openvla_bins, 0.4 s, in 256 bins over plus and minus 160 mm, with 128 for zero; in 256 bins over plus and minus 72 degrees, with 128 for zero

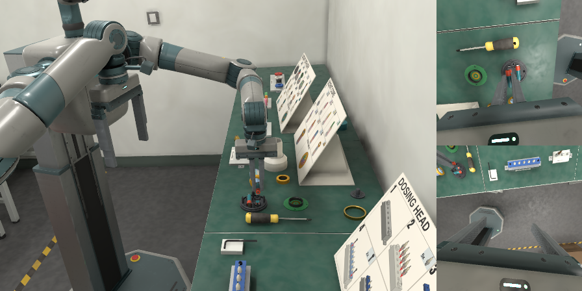R -215 6 957, 8 90 44, -37 44 -82, 128. L 130 134 1320, 8 89 44, -99 5 9, 13. Base. Camera 780, -9 -90 -44

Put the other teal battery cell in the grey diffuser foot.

128 128 128 128 128 128 255 128 128 128 128 128 128 0 128 128 128
